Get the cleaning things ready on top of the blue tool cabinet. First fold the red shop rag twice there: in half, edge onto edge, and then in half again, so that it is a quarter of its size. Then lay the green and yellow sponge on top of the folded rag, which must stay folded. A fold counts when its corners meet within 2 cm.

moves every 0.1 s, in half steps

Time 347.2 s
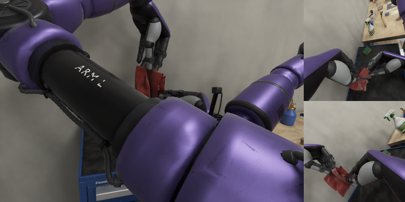C519 R515563441416500555555500584000t526569719i537592721m507588720r478588713l452592691e645515417 L500534448491599486446483418000t526429717i537405720m507411719r478412712l451408691e443506333

Rt501518494i499489495m500495497
Rt502526491i498484494m500493497
Rt503528490i498483494m501493497
Rm501493497
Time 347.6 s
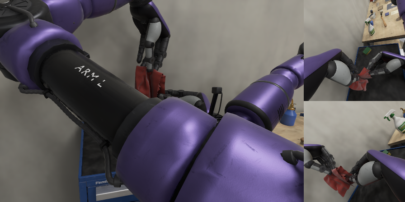C519 R515563441416500555555500584000t526571718i537592721m507587720r478588713l452592691e645515417 L500534448491599486446483418000t526429717i537405720m507411719r478412712l451408691e443506333

hold
hold
hold
hold
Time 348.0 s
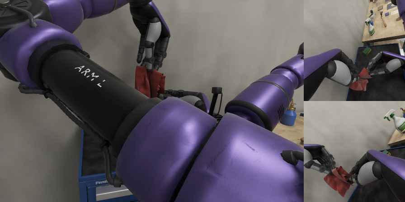C519 R515563441416500555555500584000t526571718i537592721m507587720r478588713l452592691e645515417 L500534448491599486446483418000t526429717i537405720m507411719r478412712l451408691e443506333

hold
hold
hold
hold
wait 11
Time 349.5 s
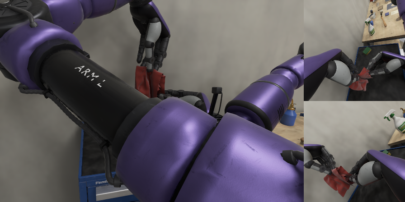C519 R515563441416500555555500584000t526571718i537592721m507587720r478588713l452592691e645515417 L500534448491599486446483418000t526429717i537405720m507411719r478412712l451408691e443506333

hold
hold
hold
hold
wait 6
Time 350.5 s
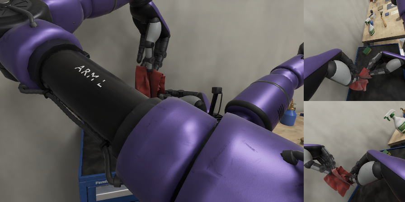C519 R515563441416500555555500584000t526571718i537592721m507587720r478588713l452592691e645515417 L500534448491599486446483418000t526429717i537405720m507411719r478412712l451408691e443506333

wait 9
R501486496501496491500e523510517 L491494493507500495500
R501472496502492482500e541500525 L479490489512500491500
R501456497501490474500e555486529 L468484482516500490500
R499448496502486470500e563474528 L465482479517500488500
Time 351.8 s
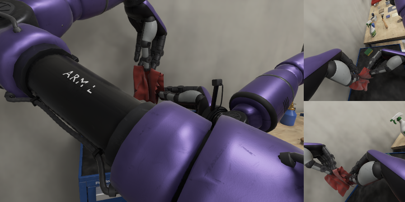C519 R515559440415510551551493586000t526571718i537592721m507587720r478588713l452592691e651512420 L496533447494600493445491417000t526429717i537405720m507411719r478412712l451408691e438509326

R499448496501484468500e568478528 L466486478517500488500
R499446496503484467500e566476525 L466488478515500488500
R499446496503484467500e558446508 L471490479513500489500
R499444496504484469500e551426494 L475490477512500487500
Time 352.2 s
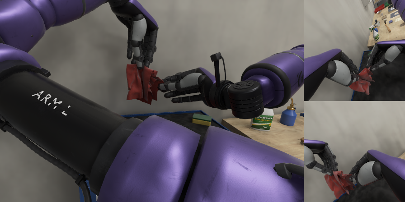C519 R514550440415532542538481591000t526571718i537593721m507587720r478588713l452592691e663502423 L490531444502600506445506417000t526429717i537405720m507411719r478412712l451408691e429516314

R498442494504484469500 L477490477514500486500
R498446494503484467500 L477494477515500488500
R497446497503484467500 L479494478513500489500
R497446497503484467500 L483494476513500489500
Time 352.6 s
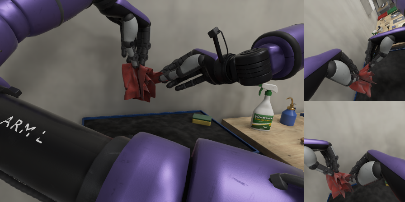C519 R513540439421552533522472594000t526572718i537593721m507587720r478588713l452592691e672485418 L485529441510598517446520418000t526429717i537405720m507411719r478412712l451408691e423523303

R496444495501484468500e530470495 L487492477513500489500
R496444495501484468500e524478496 L487494477515500488500
R494446496503484467500 L490494478515500488500
R494448496504484469500 L493496475513500489500
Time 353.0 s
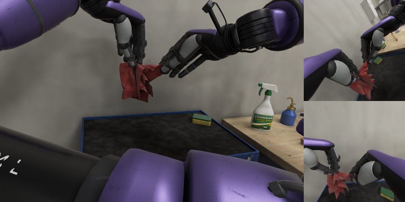C519 R513531438434571525503469595000t526572718i537593721m507587720r478588713l452592691e676475414 L483528437517594529448533421000t526429717i537405720m507411719r478412712l451408691e419529290

R494446494504484469500 L497490474513500489500
R494446494504486469500 L500490472513502489500
R492446495504486471500 L503490473515502488500
R492448495504486471500 L502490476513500489500
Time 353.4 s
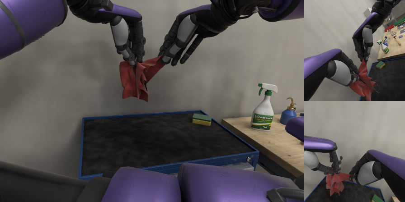C519 R512521437452586519484470594000t526572718i537593721m507588720r478588713l452592691e674467407 L483525433524589539451546426000t526429717i537405720m507411719r478412712l451408691e417534279

R492450496504486471500 L506490476507500491500
R492450495504486471500 L513486478
R492452495504486471500 L515486482
R491454493504486471500 L517486481
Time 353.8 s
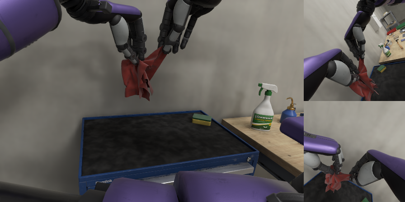C519 R512513436471594515468475592000t526572718i537593721m507588720r478588713l452592691e666463399 L485523429528586543453551428000t526429717i537405720m507411720r478412712l451408691e416535273

R489458493504486475500 L515486484
R491464493504488482500 L514486486
R496474495506492487500 L513486489
R499480496505496492500 L512490491500502500500
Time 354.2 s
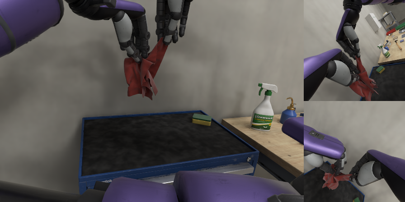C519 R511505435490599514454483587000t526572718i537593721m507588720r478588713l452592691e655462392 L488521426527587542453550427000t526429717i537405720m507411719r478412712l451408691e416535273

R499488496505498496500i498482493 L508492493
R501494497 L502496495
hold
hold
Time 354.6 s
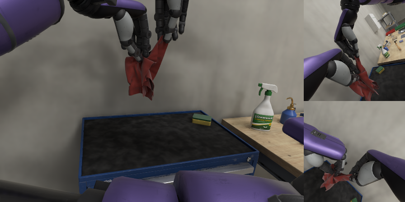C519 R511503435493598516453483587000t526572718i537593721m507588720r478588713l452592691e654461391 L489520426528587542452550428000t526429717i537405720m507411719r478412712l451408691e416535273

hold
hold
hold
hold
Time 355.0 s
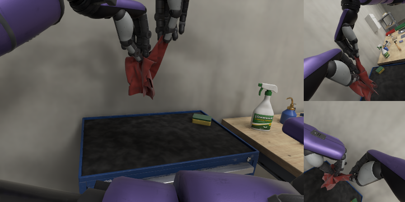C519 R511503435492598516453482587000t526572718i537593721m507588720r478588713l452592691e654461391 L489520426528587542452550428000t526429717i537405720m507411719r478412712l451408691e416535273

hold
hold
hold
hold
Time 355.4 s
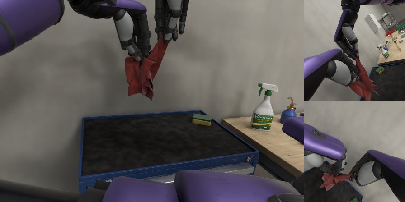C519 R511503435492598516453482587000t526572718i537593721m507588720r478588713l452592691e654461391 L489520426528587542452550428000t526429717i537405720m507411719r478412712l451408691e416535273

hold
hold
hold
hold
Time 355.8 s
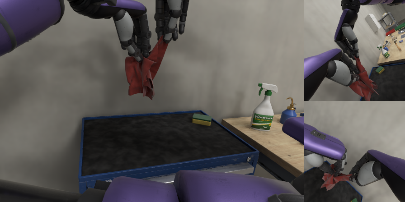C519 R511503435492598516453482587000t526572718i537593721m507588720r478588713l452592691e654461391 L489520426528587542452550428000t526429717i537405720m507411719r478412712l451408691e416535273

hold
hold
hold
hold
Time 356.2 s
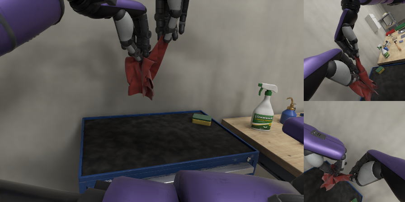C519 R511503435492598516453482587000t526572718i537593721m507588720r478588713l452592691e654461391 L489520426528587542452550428000t526429717i537405720m507411719r478412712l451408691e416535273

hold
hold
hold
hold
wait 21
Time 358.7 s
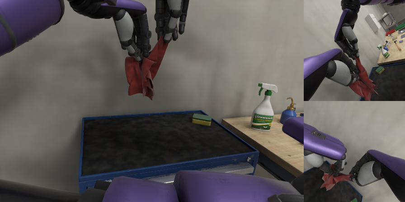C519 R511503435492598516453482587000t526572718i537593721m507588720r478588713l452592691e654461391 L489520426528587542452550428000t526429717i537405720m507411719r478412712l451408691e416535273

hold
hold
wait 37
R507508495499504509500t502522492i498485494m501495497r500502500l500501500 L498502507497500503500
R513520495498508518500t501506496i499498497m500506499r499511501l499510501 L493504515491500505500
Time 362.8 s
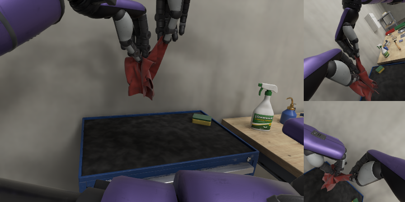C519 R511504434490598516455481587000t526572718i537593721m507588720r478588713l452592691e656461392 L488521426527587541452549427000t526429717i537405720m507411719r478412712l451408691e416534274

R521534499499510526500t500487499i500511499m500511497r500515500l499516500 L491508529488500509500e509484571
R526538501498512530500t500478500i499510497m500519500r500523501l500520500 L491510533484500510500
R526542495495514534500t500475501i500519499m500516500r501515499l501512499 L493512532485498512500
R525544493495514532500t500487501i500513500m500515502r500510499l501510500 L493512528485498512500
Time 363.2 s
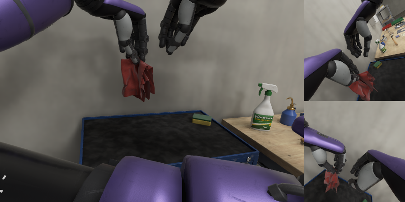C519 R514513435465592519471470591032t526551717i536610718m507607718r478612713l452613691e671461400 L486524433521593530449537422000t526429717i537405720m507411719r478412712l451408691e418530286

R523546494493514528500t500497501i500508501r500503499 L494510525485498512500
R521546494493514528500i500501501m500504501l500504500 L496508525485498512500
R522548496493516528500 L499510522486498514500
R521548494495516527500 L504510518488500513500
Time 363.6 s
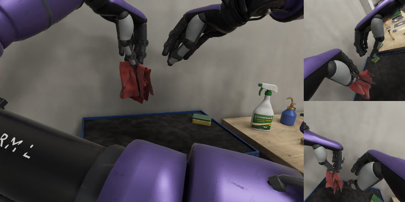C519 R518522434445581522489467594037t526550718i537614720m507613719r478614712l452618691e681464407 L484527438514597518447523419000t526429717i537405720m507411719r478412712l451408691e422525298

R521548494495514527500e508538533 L508508516488500513500
R519550493495514527500 L511506517486500514500
R519550495495516527500 L518508519486498514500
R520550497496516529500 L525510521488498513500
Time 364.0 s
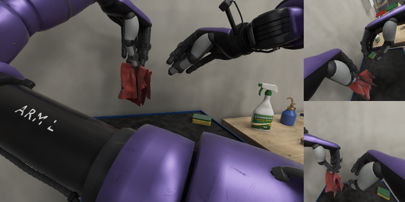C519 R521531433429565527507468594037t526550718i537613720m507613719r478614712l452618691e683470413 L486530441506600507445509417000t526429717i537405720m507411719r478412712l451408691e426520310

R517550494496514529500 L528510519487500511500
R516550492496514529500 L532508518485500512500e542472574
R515552495496516529500 L537508519485500512500e546468575
R515552495496516531500 L538506518488500513500
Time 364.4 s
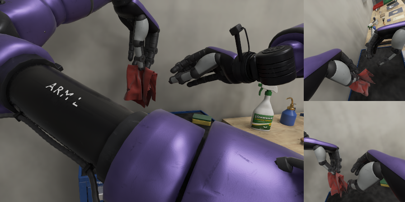C519 R524540433419547534524473593037t526550718i537613720m507613719r478614712l452618691e679481419 L492532445498600494445494417000t526429717i537405720m507411719r478412712l451408691e433513321

R514552493496516531500 L538508516490500512500
R512550493496516531500 L533504514493500509500
R512550493496516531500e453578517 L528504507494500506500
R511552494499516532500e448568508 L521500505496500506500
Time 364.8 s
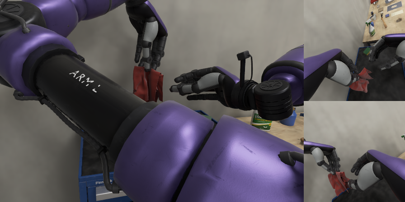C519 R527549432413527542539483591037t526550718i537613720m507613719r478614712l452618691e670495423 L498534447492599487446485417000t526429717i537405720m507411719r478412712l451408691e440509331

R511550494499518532500e450588514 L516500503497500503500
R512550491496518531500e453606517 L513500502499500503500
R511546494498516529500e458578507 L506500500
R509536495499512526500e459542492
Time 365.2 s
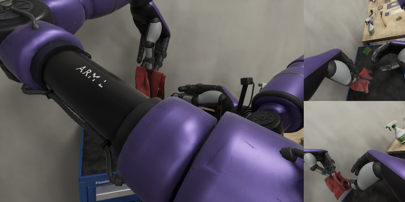C519 R530558432414507551551495586037t526550718i537613720m507613719r478614712l452618691e659511424 L500534448490598485446482418000t526429717i537405720m507411719r478412712l451408691e443507333

R504528494499510520500e464524488
R502520495498508511500e473520491
R503510497498506505500e489514498
R501504497e501512504
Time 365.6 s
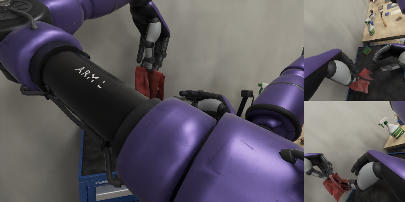C519 R531562431416499555555500584037t526550718i537613720m507613719r478614712l452618691e652514421 L500534448490599486446483418000t526429717i537405720m507411719r478412712l451408691e443507333

hold
hold
hold
hold
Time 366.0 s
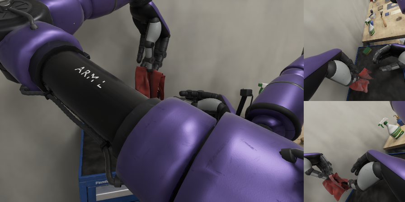C519 R531562432417500555555500583037t526550718i537613720m507613719r478614712l452618691e652514421 L500534448491599486446483418000t526429717i537405720m507411719r478412712l451408691e443507333

hold
hold
hold
hold
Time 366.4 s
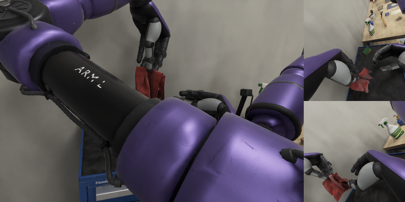C519 R531562432417500555555500583037t526550718i537613720m507613719r478614712l452618691e652514421 L500534448491599486446483418000t526429717i537405720m507411719r478412712l451408691e443507333

hold
hold
hold
hold
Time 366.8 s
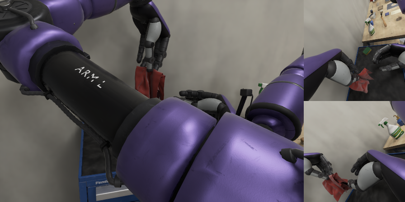C519 R531562432417500555555500583037t526550718i537613720m507613719r478614712l452618691e652514421 L500534448491599486446483418000t526429717i537405720m507411719r478412712l451408691e443507333

hold
hold
hold
R493498498500504500500t500504499i500498499m500499499r500496500l500496500 L499498492500490500500
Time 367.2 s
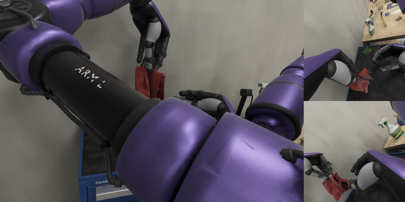C519 R531562432417500555555500583037t526550718i537613720m507613719r478614712l452618691e652514421 L500534448491599486447483417000t526429717i537405720m507411719r478412712l451408691e443507333

R484500497500506500500t501511498i500495499m500497499e487532500 L495498487500480500500
R479500495502508499500t500504499i500499500m500499500e483540500 L494496483500478500500
R479502495500508500500t500509498i500496499m500498500e480538497 L493496486500478500500
R480500499501508502500t499497501i500499501m500498501e482532496 L497496486500478500500
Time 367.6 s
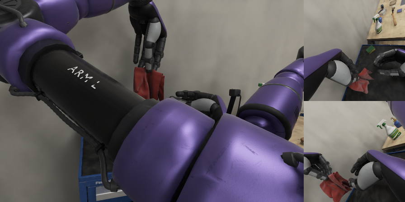C519 R526562432420501561561500580024t527559716i537609719m507611719r478610712l452614691e647519419 L499534446493598484462483409000t526429717i537405720m507411719r478412712l451408691e440507329

R483500500501506502500t500503500i500498500m500499500e487532498 L497496486500480500500
R488502496t500495501m500499500 L498498490500488500500
R495498498501500502500t500497501 L501496496
R492500507i500501500
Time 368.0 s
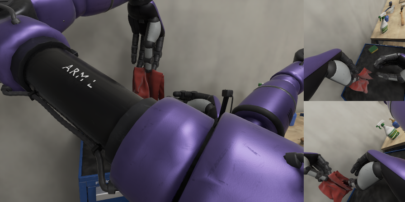C519 R524562432422500562562500578026t526556717i536608719m507610719r478610712l452614691e644522418 L498534444495599484469483406000t526429717i537405720m507411719r478412712l451408691e439506327

R479498518
R465498526
R461500527
R466500523
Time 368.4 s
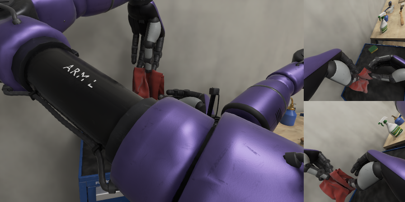C519 R516563439422499563563500578028t526555718i537609719m507610719r478610712l452614691e642522417 L498534444495598483469483407000t526429717i537405720m507411719r478412712l451408691e439506327

R473500518
R481498513
R488498509
R494498502
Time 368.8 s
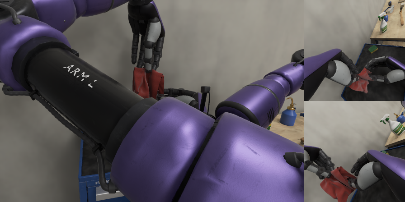C519 R513563442422500562562500578028t526555718i537609719m507610719r478610712l452614691e640523416 L498534444495598483469483407000t526429717i537405720m507411719r478412712l451408691e439506327

hold
hold
R501498497
hold
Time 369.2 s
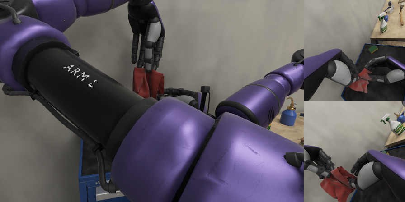C519 R512563442422500562562500578028t526555718i537609719m507610719r478610712l452614691e640523416 L498534444495598483469483407000t526429717i537405720m507411719r478412712l451408691e439506327

hold
hold
Rt500502499l500499500 L501498497
Rt500506499i500496500m500496500r500496500l500495500 L501506497
Rt500505500l500495500 L501512497
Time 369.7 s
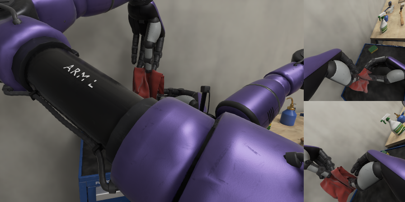C519 R512563442422500562562500578026t526557717i537609719m507609719r478609712l452612691e640523416 L498535444495598483469483407000t526429717i537405720m507411719r478412712l451408691e439506327

Ri500496500m500495500r500496500l500495500
Rt500503500i500496500m500495500r500496500l500495500 L501500497
Rt500504500i500496500r500496500l500495500
Rt500504500i500496500m500495500r500496500l500495500
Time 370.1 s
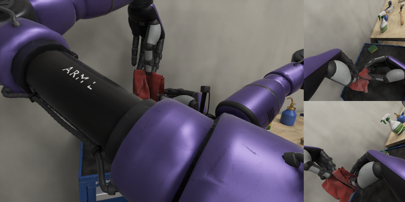C519 R512563442422500562562500578014t526562717i536603719m507602719r478603712l452605691e640523416 L498536444495598483469483407000t526429717i537405720m507411719r478412712l451408691e439507327

Rt500504500i500496500m500495500r500496500l500495500
Rt500504500i500496500m500495500r500496500l500495500
Rt500504500i500496500m500495500r500496500l500495500
Rt500504500i500495500m500495500r500496500l500495500
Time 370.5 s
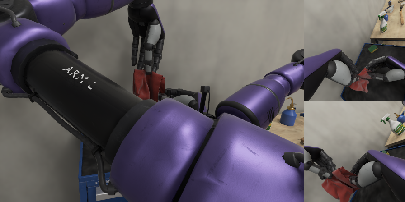C519 R512563442422500562562500578004t527567718i536598719m507596719r478599712l451599691e640523416 L498536444495598483469483407000t526429717i537405720m507411719r478412712l451408691e439507327

Rt500504500i500495500m500495500r500496500l500494500
Rt500504500i500495500m500495500r500496500l501494500
Rt500504500i500495500m500495500r500496500
Rt500505500i500494500m500496500r500495500
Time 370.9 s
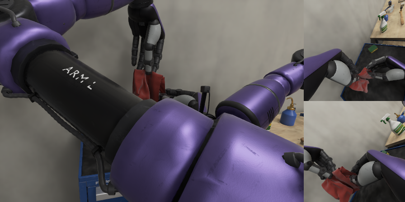C519 R512563442422500562562500578000t527569718i537594720m507591719r478594713l452592691e640523416 L498536444495598483469483407000t526429717i537405720m507411719r478412712l451408691e439507327

Rt500507499i500493499m500497500r500495500
Rt500508497i500494498m500498499r500496500
Rt501519494i499489496m500495498
Rt502528490i498484494m501493497
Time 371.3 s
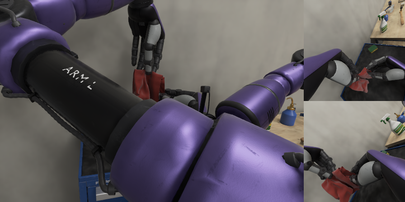C519 R512563442422500562562500578000t527570719i537593721m507588719r478588713l452591691e640523416 L498536444495598483469483407000t526429717i537405720m507411719r478412712l451408691e439507327

Rt502530490i498483494m501493497
hold
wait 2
Rt502529489i498482493
hold
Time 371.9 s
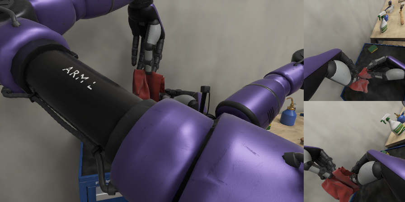C519 R512563442422500562562500578000t527571719i537593721m507588720r478588713l452591691e640523416 L498536444495598483469483407000t526429717i537405720m507411719r478412712l451408691e439507327

hold
hold
hold
hold
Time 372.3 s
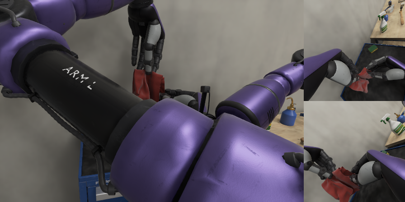C519 R512563442422500562562500578000t526571719i537593721m507588720r478588713l452591691e640523416 L498536444495598483469483407000t526429717i537405720m507411719r478412712l451408691e439507327

hold
hold
hold
hold
